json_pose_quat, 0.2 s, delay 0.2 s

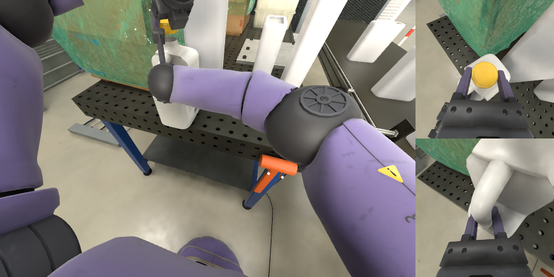R 449 263 156, 69 53 -50, 61 -79 0, 24. L 511 256 289, 52 60 -61, 75 -66 0, 46. Camera 126 27 379, 60 19 -77, 31 -95 0
{"right": {"position": [0.449, 0.263, 0.156], "rotation": [0.160, -0.821, -0.277, -0.472], "gripper": 0.024}, "left": {"position": [0.511, 0.256, 0.289], "rotation": [0.183, -0.818, -0.371, -0.400], "gripper": 0.046}}

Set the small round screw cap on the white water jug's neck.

{"right": {"position": [0.450, 0.262, 0.156], "rotation": [0.160, -0.822, -0.277, -0.472], "gripper": 0.000}, "left": {"position": [0.511, 0.256, 0.282], "gripper": 0.037}}
